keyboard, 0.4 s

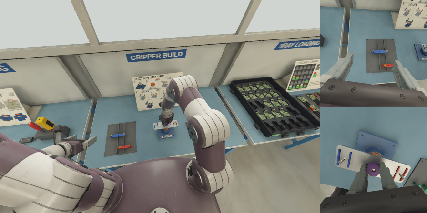R 42 777 433, 0 100 1, 80 -1 60, 30. L -386 585 238, 2 75 67, 100 1 -5, 94. Base. Camera 893, 0 80 60, 100 0 0

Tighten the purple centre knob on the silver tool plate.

R> d1 r1 z15
